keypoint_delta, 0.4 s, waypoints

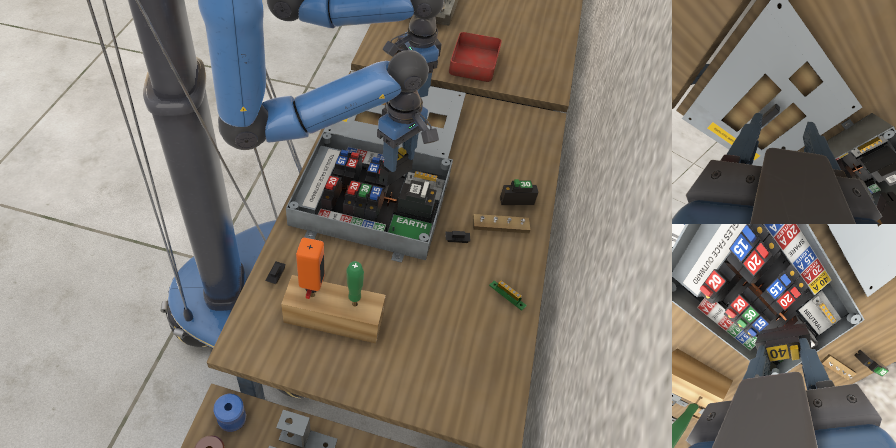R 134 939 945, 1 100 0, 75 0 66, 43. L 198 979 1244, 0 100 0, 33 0 -95, 60. Base. Camera 1102, 0 78 63, 100 0 0

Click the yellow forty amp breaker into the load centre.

R506506535526500493471501509 L500500500 B500500500
